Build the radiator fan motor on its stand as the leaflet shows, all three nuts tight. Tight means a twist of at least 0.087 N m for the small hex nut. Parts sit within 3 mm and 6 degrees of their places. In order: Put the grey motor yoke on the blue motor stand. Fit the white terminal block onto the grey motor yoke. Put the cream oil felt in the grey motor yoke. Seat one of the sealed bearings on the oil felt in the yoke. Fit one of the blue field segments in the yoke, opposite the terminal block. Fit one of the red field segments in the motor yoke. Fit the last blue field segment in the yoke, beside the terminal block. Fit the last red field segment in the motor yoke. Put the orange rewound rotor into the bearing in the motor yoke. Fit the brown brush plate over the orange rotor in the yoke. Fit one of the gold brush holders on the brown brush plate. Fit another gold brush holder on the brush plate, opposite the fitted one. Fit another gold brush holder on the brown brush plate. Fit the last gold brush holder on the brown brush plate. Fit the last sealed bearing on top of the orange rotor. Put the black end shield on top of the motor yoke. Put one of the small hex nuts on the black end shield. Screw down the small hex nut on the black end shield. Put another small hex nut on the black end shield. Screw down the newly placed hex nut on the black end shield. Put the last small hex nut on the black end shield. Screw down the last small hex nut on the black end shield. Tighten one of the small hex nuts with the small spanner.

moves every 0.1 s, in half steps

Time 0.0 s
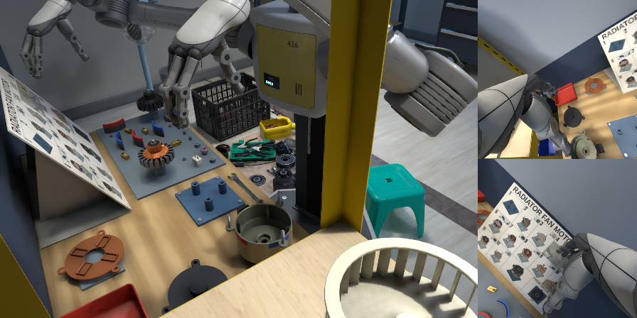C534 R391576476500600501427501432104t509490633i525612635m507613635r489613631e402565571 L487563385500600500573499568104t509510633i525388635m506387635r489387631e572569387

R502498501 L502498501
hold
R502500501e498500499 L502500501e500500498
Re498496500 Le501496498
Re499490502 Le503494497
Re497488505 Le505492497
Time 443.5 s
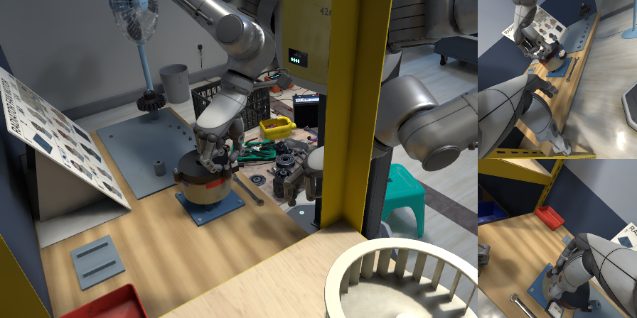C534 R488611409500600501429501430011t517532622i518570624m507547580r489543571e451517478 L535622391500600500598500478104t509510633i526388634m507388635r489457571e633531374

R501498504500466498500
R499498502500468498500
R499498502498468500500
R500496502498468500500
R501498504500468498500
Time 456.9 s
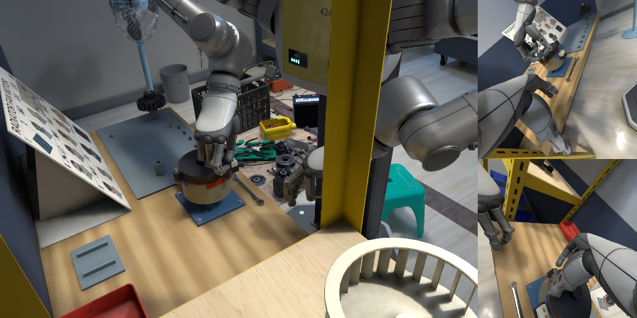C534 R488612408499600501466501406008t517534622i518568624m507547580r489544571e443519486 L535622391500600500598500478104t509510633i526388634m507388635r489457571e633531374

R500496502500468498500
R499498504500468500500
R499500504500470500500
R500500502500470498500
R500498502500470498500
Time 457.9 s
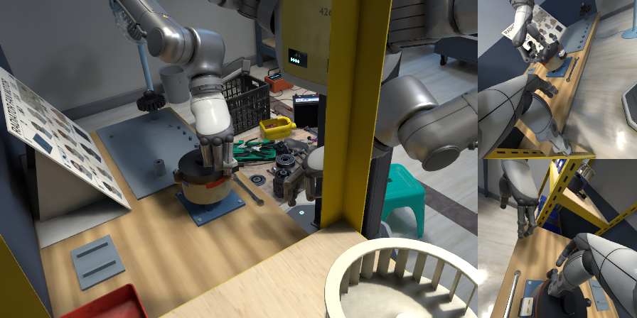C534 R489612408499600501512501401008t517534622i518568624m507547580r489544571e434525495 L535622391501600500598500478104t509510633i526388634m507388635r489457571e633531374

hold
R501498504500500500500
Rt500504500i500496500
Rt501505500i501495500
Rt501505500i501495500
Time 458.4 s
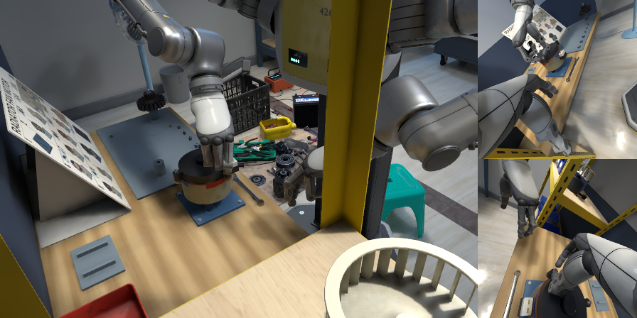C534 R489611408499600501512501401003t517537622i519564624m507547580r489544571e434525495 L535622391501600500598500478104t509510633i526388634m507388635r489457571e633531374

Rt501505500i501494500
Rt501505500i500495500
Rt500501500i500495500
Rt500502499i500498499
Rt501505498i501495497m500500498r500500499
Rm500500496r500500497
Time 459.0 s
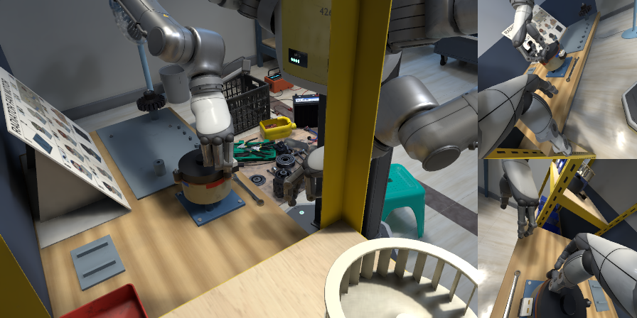C534 R489611408499600500512501401000t518540622i519560624m507547579r489544570e434525495 L535622391501600500598500478104t509510633i526388634m507388635r489457571e633531374

Rt501506498
Rt500506498m500500497r500500497
Rt500506498m500500497r500500497
Rt500506498m500500497
hold
Rt500505498m500500498r500501499
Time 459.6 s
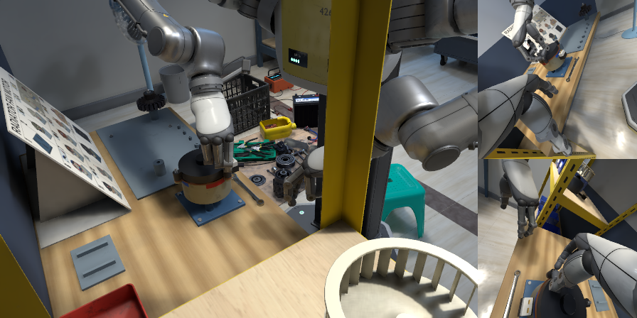C534 R489611408499600500512501401000t518540622i519560624m507548573r489544565e434525495 L535622391501600500598500478104t509510633i526388634m507388635r489457571e633531374

hold
hold
R501500504500508500500
R501500504500518500500
R501500504500524500500
R501500504500528500500
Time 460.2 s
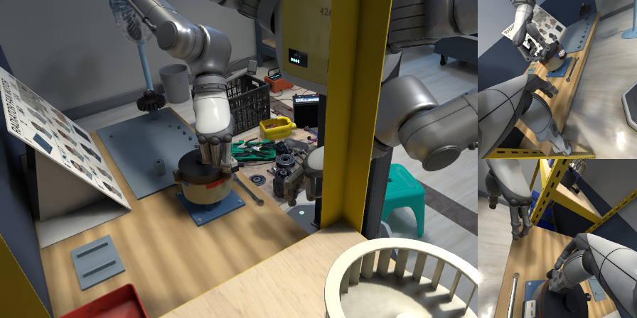C534 R489611408500600501498501400000t518540622i519560624m507547572r489545565e436523493 L535622391501600500598500478104t509510633i526388634m507388635r489457571e633531374

R501500504500530500500
R501500504500530500500
R501500504500532500500
R501500504500532500500
R501500504500532502500
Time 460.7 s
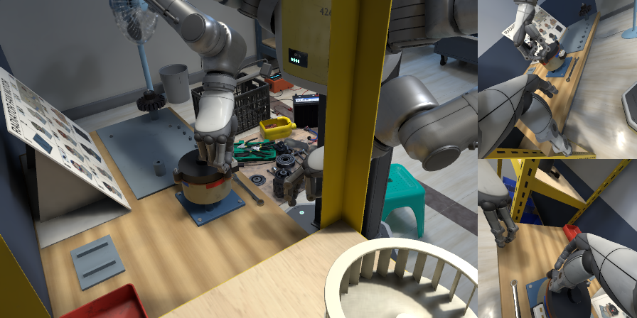C534 R488611408500600501469501405000t518540622i519560624m507547572r489545565e440521489 L535622391501600500598500478104t509510633i526388634m507388635r489457571e633531374

R501500504500532502500
R501500504500534500500
R499502504500534500500
R499500504500534502500
R501500504500534502500
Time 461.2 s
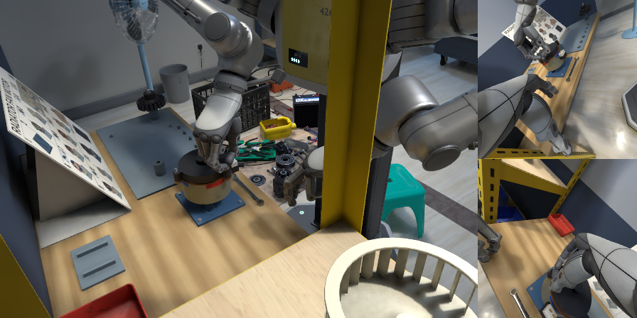C534 R488611408500600501440501420000t518540622i519560624m507547572r489545565e446519482 L536622391501600500598500478104t509510633i526388634m507388635r489457571e633531374

R501502504500536500500
R501502504500536500500t500506498i501494497m500500499r500500499
R501500504500534500500t500507498i501493497m500500498r500501498
R501500504500536500500t500508498r500501497
R501502504500536500500t500508497m500501497
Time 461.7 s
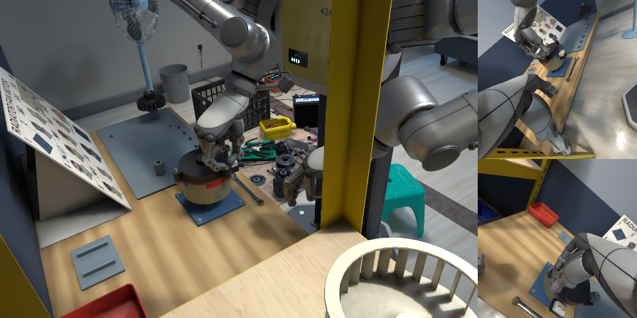C534 R488611409501600500417501445000t518541622i519560624m507548571r489546563e452519476 L535622391501600500598500478104t509510633i526388634m507388635r489457571e633531374

R501502504502534501500
R501500504502534501500t500508497i501492496m500501498r500501498
R501500504500536500500
R499502504500536500500
R501502504500534500500
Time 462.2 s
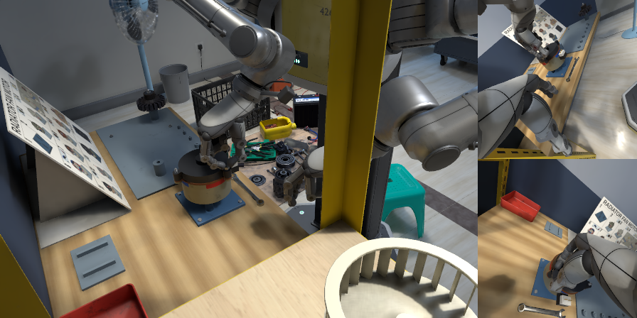C534 R488611409500600501403501475000t518541622i519560624m507549568r489547560e458521470 L536622391501600500598500478104t509510633i526388634m507388635r489457571e633531374

R501500504500534500500t500508497
R500502502500534500500t500508497
R500502502500532500500t500508497
R500500502500532500500t500508497
R500500502500532500500t500508497
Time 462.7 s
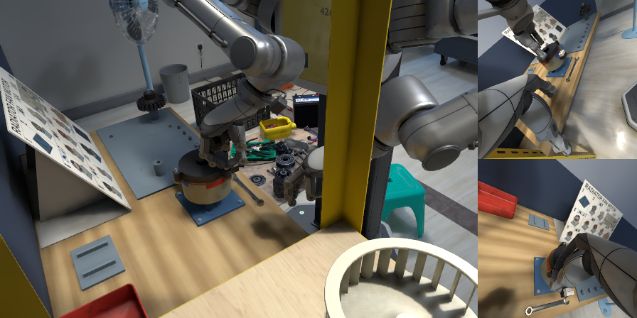C534 R488611409500600501400500506000t518540622i519560624m507549568r489547560e462524465 L535622391501600500598500478104t509510633i526388634m507388635r489457571e633531374

R500502502500530500500t500508497
R500502502500528500500t500508497
R500500502500530498500t500508497
R500500502500528498500t500508497
R500500502500526500500t500508497
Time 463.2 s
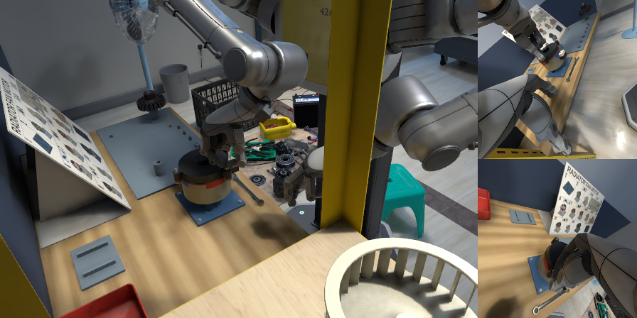C534 R488611409501600500406501533000t518540622i519560624m507549568r489547560e465527462 L535622391501600500598500478104t509510633i526388634m507388635r489457571e633531374

R500502502500520500500t500508497
Rt500508497
Rt500508497
Rt500508497
Rt500508497
R500498502500500500500t500508497
Rt500508497
Rt500508497
Rt500508497
Rt500508497
Rt500505498i501496498
Rt500501500i500499500
Rt500499500i500501500
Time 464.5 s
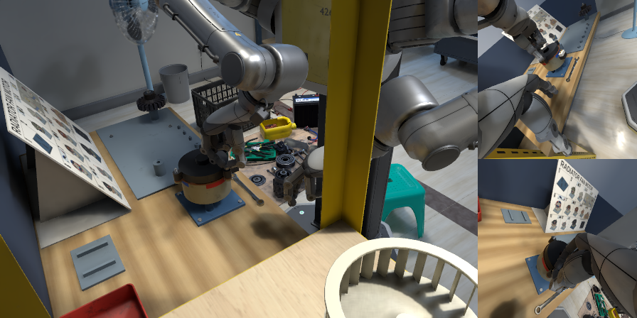C534 R488611409501600501408500540000t518540622i519560624m507549568r489547560e465528461 L535622391501600500598500478104t509510633i526388634m507388635r489457571e633531374

hold
Rt500498500i500502500
Rt500498500
Rt499495500i499505500
Ri499505500m500499505r500498505
Rm500499506
Ri500502500m500500506r500499506
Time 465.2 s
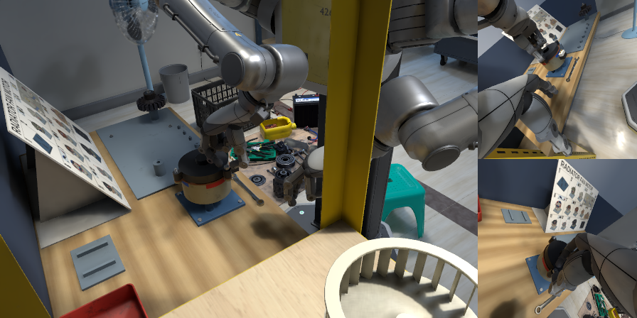C534 R488611409501600501408500540006t517535622i518567624m507548573r489545565e465528461 L535622391501600500598500478104t509510633i526388634m507388635r489457571e633531374

R499500504500494500500t500499500m500500503r500499506
R499500504500484500500m500500502r500499505
R499498504500476500500m500500502r500499504
R501498504498472500500m500500502
R501498504498472500500m500500502
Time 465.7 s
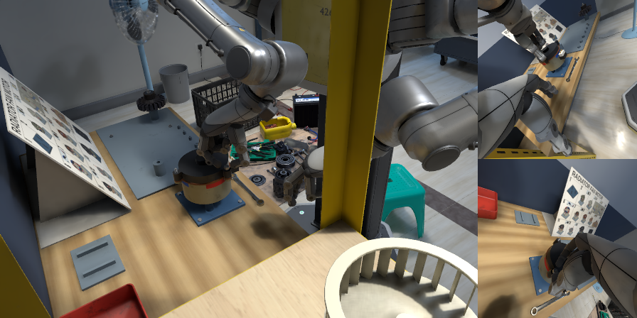C534 R488612409500600500403500524007t517534622i518567624m507548576r489544571e464526463 L535622391501600500598500478104t509510633i526388634m507388635r489457571e633531374

R499498504500470500500m500500502
R499498502500470500500m500500502
R500498502500468500500m500500502
R500498502500468500500m500500502
R499498504500468500500
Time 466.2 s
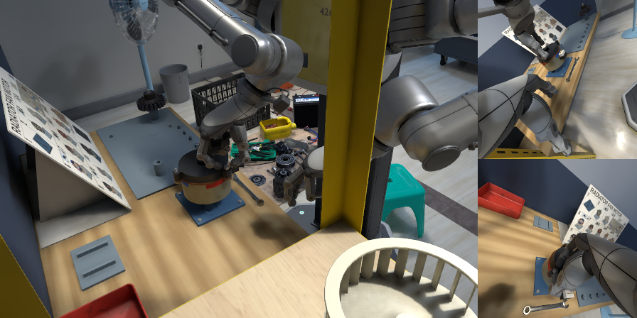C534 R488612409500600501400500492007t517534622i518567624m507547579r489544571e461523466 L535622391500600500598500478104t509510633i526388634m507388635r489457571e633531374

R499498502500468498500
R500498502500466498500
R499498502498466500500
R499498504498466500500
R499498504500466500500
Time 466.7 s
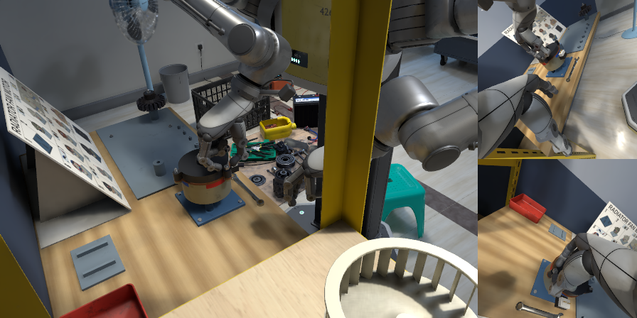C534 R488612409500600501408500460007t517534622i518567624m507547580r489544571e456521471 L535622391500600500598500478104t509510633i526388634m507388635r489457571e633531374

R501498504500466500500
R500498502500466500500
R499498502500464500500
R499498502500466498500
R501498504498466499500
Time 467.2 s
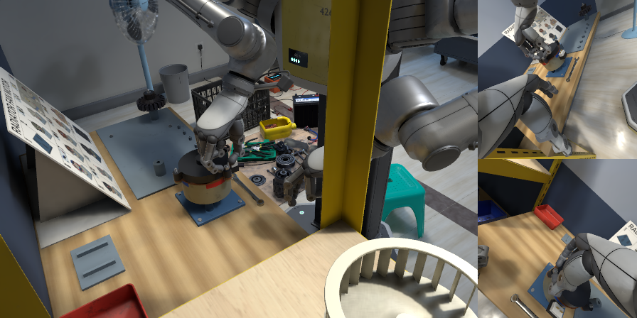C534 R488612408500600501427501432007t517534622i518567624m507547580r489544571e450520477 L535622391500600500598500478104t509510633i526388634m507388635r489457571e633531374

R501498504498466499500
R500498502500466500500
R500500502500464500500
R499498502500466498500
R499498502500466498500
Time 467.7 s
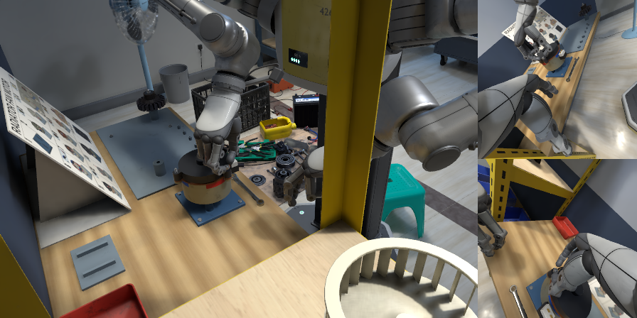C534 R488612408500600501453501412007t517534622i518567624m507547580r489544571e444521484 L535622391500600500598500478104t509510633i526388634m507388635r489457571e633531374

R500498502500466498500
R500498502498468500500e483506521
R500498502498468500500e483506521
R500498502500468498500e480510519
R499498502500470498500
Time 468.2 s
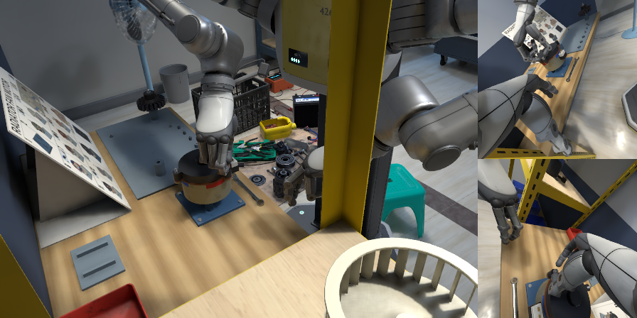C534 R489611408499600501483501402007t517534622i518567624m507547580r489544571e438523490 L536622391500600500598500478104t509510633i526388634m507388635r489457571e633531374

R499500502500472498500
R499500502500472500500
R500498502500472500500
R500498502500472498500
R499498504500478498500
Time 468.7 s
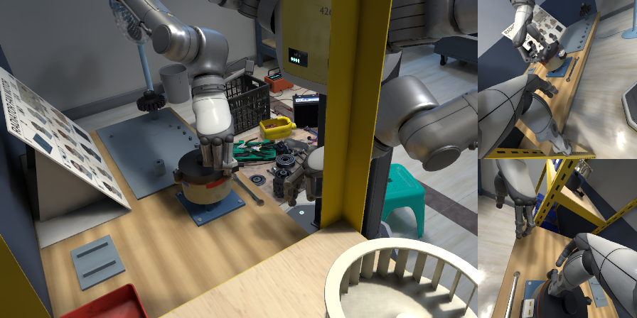C534 R489612408499600501509501400007t517534622i518567624m507547580r489544571e434526494 L536622391500600500598500478104t509510633i526388634m507388635r489457571e633531374

hold
hold
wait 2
Rt500501500i500498500
Rt501505500i501495500
hold
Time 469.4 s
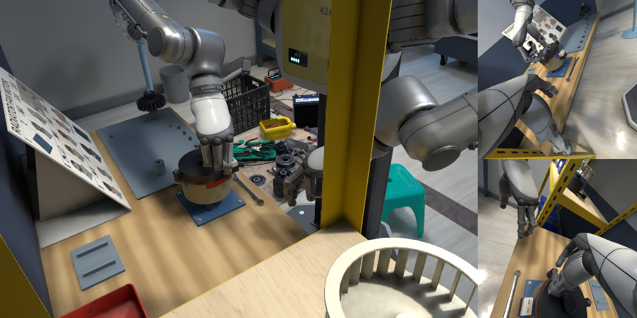C534 R489612408499600501511501401005t517535622i519566624m507547580r489544571e433527495 L535622391501600500598500478104t509510633i526388634m507388635r489457571e633531374

Rt501505500i501495500
Rt501505500i500495500
Rt501505500i500495500
Rt500501499i500498499
R500500502t500504498i500496497m500500499r500500499
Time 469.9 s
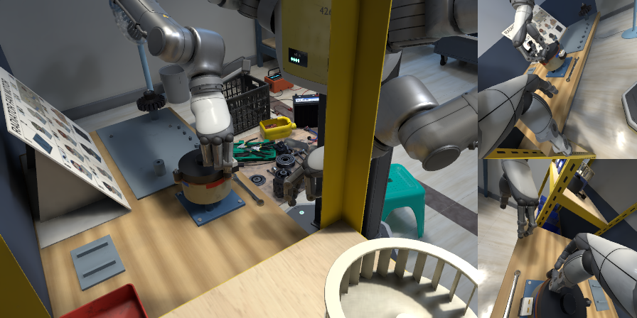C534 R489611408499600501511501401000t518540622i519561624m507547580r489544571e433527495 L535622391500600500598500478104t509510633i526388634m507388635r489457571e633531374

Rt500504498i501495497m500500496r500500497
Rt501505499
Rm500500497r500500497
Rt500506498m500500497r500500497
Rt500505498m500500497
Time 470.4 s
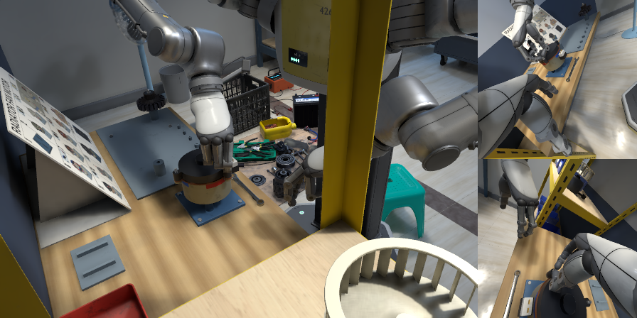C534 R489611408499600501511501401000t518540622i519560624m507548575r489544567e433527495 L535622391501600500598500478104t509510633i526388634m507388635r489457571e633531374

Rt500505498r500501498
hold
hold
R501500504500510500500
R501500504500520500500
R501502504500526500500
